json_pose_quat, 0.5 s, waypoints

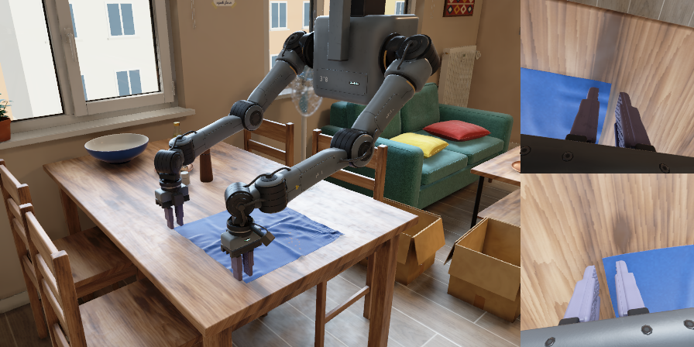R 650 -174 26, -1 0 -100, -100 -2 1, 23. L 645 189 26, -1 0 -100, 100 1 -1, 23. Base. Camera 1178 957 658, -57 -74 -36, -79 62 -2
{"right": {"position": [0.650, -0.174, 0.026], "rotation": [0.002, 0.713, -0.701, -0.003], "gripper": 0.023}, "left": {"position": [0.645, 0.189, 0.026], "rotation": [0.003, -0.703, -0.712, 0.004], "gripper": 0.023}, "base": [0.000, 0.000, 0.000]}

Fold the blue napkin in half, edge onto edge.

{"right": {"position": [0.648, -0.173, 0.010], "rotation": [0.009, 0.712, -0.702, -0.011]}, "left": {"position": [0.642, 0.190, 0.009], "rotation": [0.011, -0.702, -0.712, 0.011]}}
